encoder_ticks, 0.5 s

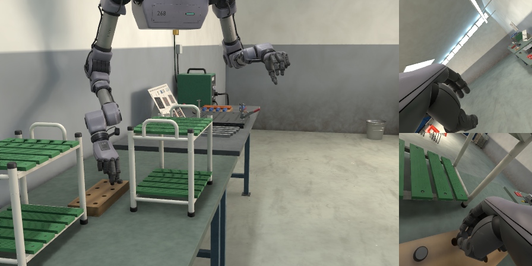R joints -29 12 92 24 -27 -18, 263 -329 77, 0 0 -100, 99 16 0, 12, tips 15 36 122, 22 63 125, 5 62 124, -12 43 56, -28 39 52. L joints -36 26 137 9 -22 8, 394 281 431, 63 -11 -77, -74 24 -63, 43, tips 15 -18 124, 23 -76 126, 5 -75 126, -11 -40 66, -27 -38 60. Torso joints 758. Base. Camera 1706 -618 556, -89 39 -21, 40 91 0
1723,2185,3091,2318,1741,1849,12,15,36,122,22,63,125,5,62,124,-12,43,56,-28,39,52,1643,2340,3604,2150,1799,2141,43,15,-18,124,23,-76,126,5,-75,126,-11,-40,66,-27,-38,60,758,0,0,2048

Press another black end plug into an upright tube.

1659,2216,3289,2223,1621,2000,0,19,67,107,21,45,118,5,45,115,-12,42,57,-27,39,52,1643,2341,3603,2148,1800,2143,43,15,-18,124,23,-76,126,5,-75,126,-12,-40,65,-27,-38,59,758,0,0,2048
